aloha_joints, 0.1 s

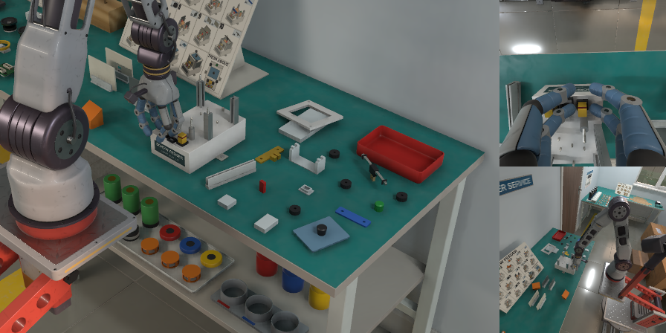R joints -10 20 140 0 21 -80, 647 60 82, 0 0 -100, 1 100 0, 19, tips 18 -18 146, 18 18 146, -18 18 146, -18 -20 147. Torso joints 355. Base. Camera -389 -1053 1100, 62 51 -59, 64 -76 2
[-0.171, 0.345, 2.435, 0.006, 0.362, -1.391, 0.15, 0.018, -0.018, 0.146, 0.018, 0.018, 0.146, -0.018, 0.018, 0.146, -0.018, -0.020, 0.147, 0.355, 0.000, 0.000, 0.000]

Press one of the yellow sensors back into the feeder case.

[-0.170, 0.321, 2.429, 0.008, 0.394, -1.393, 0.16, 0.018, -0.018, 0.147, 0.018, 0.018, 0.147, -0.018, 0.018, 0.146, -0.018, -0.023, 0.148, 0.355, 0.000, 0.000, 0.000]
